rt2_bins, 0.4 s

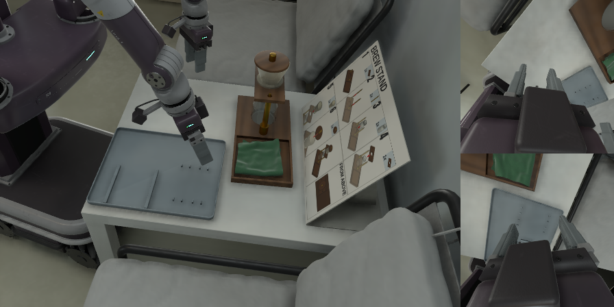R 501 -59 161, 27 14 -95, 65 -75 8, 86. L 363 249 142, 0 0 -100, 79 -62 0, 44. Base. Camera 743 -652 844, -18 65 -74, 94 34 6

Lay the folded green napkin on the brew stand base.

1 128 128 128 128 128 128 23 128 128 128 128 128 128 136 128 128 128
